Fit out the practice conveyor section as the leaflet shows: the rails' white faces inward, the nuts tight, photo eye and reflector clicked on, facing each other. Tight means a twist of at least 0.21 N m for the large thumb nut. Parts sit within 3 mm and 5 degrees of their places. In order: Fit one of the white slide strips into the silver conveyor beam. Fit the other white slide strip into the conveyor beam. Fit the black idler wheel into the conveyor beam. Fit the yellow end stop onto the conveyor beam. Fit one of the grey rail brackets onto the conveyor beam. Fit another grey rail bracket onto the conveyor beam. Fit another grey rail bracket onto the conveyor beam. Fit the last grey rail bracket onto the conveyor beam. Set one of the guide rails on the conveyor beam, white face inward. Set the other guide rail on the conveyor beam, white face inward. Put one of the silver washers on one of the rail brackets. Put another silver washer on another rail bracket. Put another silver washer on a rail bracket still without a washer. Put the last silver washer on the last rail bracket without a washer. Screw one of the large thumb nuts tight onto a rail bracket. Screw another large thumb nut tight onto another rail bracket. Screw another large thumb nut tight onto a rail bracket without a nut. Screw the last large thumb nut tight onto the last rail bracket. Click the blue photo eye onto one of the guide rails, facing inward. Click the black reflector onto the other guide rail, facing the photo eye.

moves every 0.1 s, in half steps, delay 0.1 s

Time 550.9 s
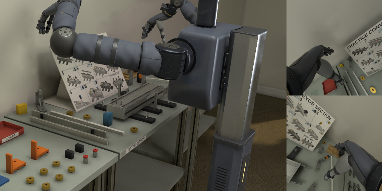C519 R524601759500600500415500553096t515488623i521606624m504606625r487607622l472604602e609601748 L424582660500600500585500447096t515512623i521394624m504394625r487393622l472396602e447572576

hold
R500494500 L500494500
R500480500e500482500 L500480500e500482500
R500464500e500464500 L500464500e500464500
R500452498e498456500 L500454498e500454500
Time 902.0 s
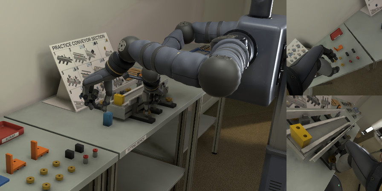C519 R519656654500600500517500599014t515526625i515565626m507545563r490542556l478542551e554579691 L477612547500600500592500460021t515472625i524435625m506436625r490460566l479461560e550561474

hold
R500500498500502502500t501506499i501494499
R500500492504502506500t501500500i500499500
R500502488506500510500t500498500i500501500
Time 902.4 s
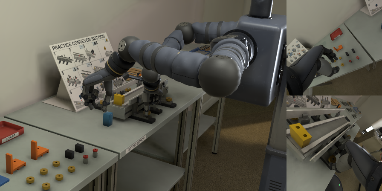C519 R519656654499600501518499598014t515526625i515566626m507545563r490542556l478542551e554579690 L477612547500600500592500460021t515472625i524435625m506436625r490460566l479461560e550561474

R500502486504498510500t500496500i500501499
R502502486502498506500t500495500i501501499
R506502486t500492500i501504499m500499503r500499502l500499501
R508502486500500500500t500495500i501503499m500499507r500497503l500498504
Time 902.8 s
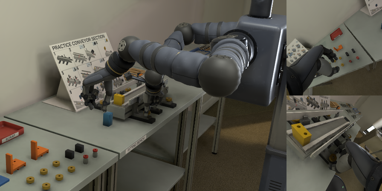C519 R519656652493600504517497599022t515523625i515574626m507545563r490542556l478542551e553580689 L477612547500600500592500460021t515472625i524435625m506436625r490460566l479461560e550561474

R508500486m500498507r500499506l500499503
R508500486i500498499m500499507r500499504l501499505
R508500486t500501500i499495499m500500505r500500503l501499504
R506500488i500493500r500500502l501499504
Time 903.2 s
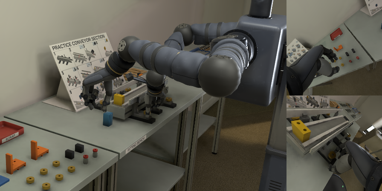C519 R520656650492600504517497598028t515518625i515580625m507543572r490540562l479540556e553581688 L477612547500600500592500460021t515472625i524435625m506436625r490460566l479461560e550561474

R504500486i500492500r500500502l500500502
R502500484i501491500r500500502
R500502484i501490499r500500502l500500501
R500502484i502489499r500500502e500518492
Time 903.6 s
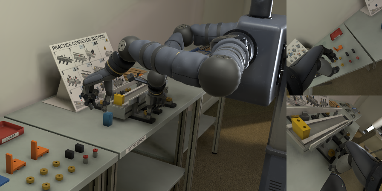C519 R521656648493600504517497598027t515520625i514580626m507544574r490540564l479539559e552581686 L477612547500600500592500460021t515472625i524435625m506436625r490460566l479461560e550561474

R496500484i502487499e500518492
R492500486i503487499e498512490
R486500488i503489499e496506488
R484500490e496506488
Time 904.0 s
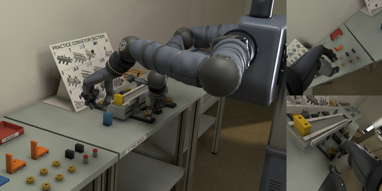C519 R522656645493600504518497598024t515520625i514573625m507544574r490540566l479539560e552584685 L477612547500600500592500460021t515472625i524435625m506436625r490460566l479461560e550561474

R484500492e498506492
R486502496i501500500e498508492
R488502502i501503501e502508500
R490502504i500505501e502510500 L500498502
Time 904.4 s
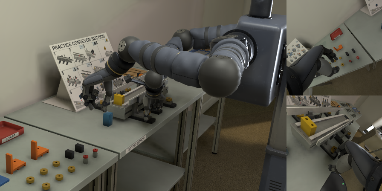C519 R518656643493600504517497598020t515520625i516565624m507544574r490540566l479539560e552586683 L477612546500600500592500460021t515472625i524435625m506436625r490460566l479461560e550561474

R490500504i500507501e502508500
R488500504i499509501e504512500
R488502508i499510501e504510502
R492502512i499510501
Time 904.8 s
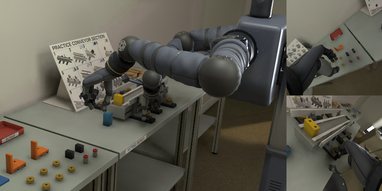C519 R516656643493600504517497599021t515520625i516568624m507544574r490540566l479539560e552588682 L477612546500600500592500460021t515472625i524435625m506436625r490460566l479461560e550561474

R494502514i499511501
R496502516i499512502
R496504518i498514502
R500504518i498515501
